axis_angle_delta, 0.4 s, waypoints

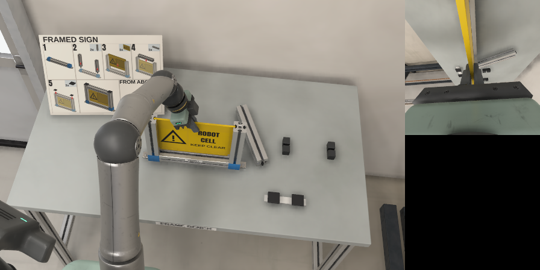R 560 -120 215, 0 -42 -91, 100 0 0, 6. Camera -267 -197 1475, 54 4 -84, 10 -99 2

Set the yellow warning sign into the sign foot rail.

position: 0.0 0.1 -1.0; rotation: 0.23 -0.60 0.77 0.1; gripper: 0.0
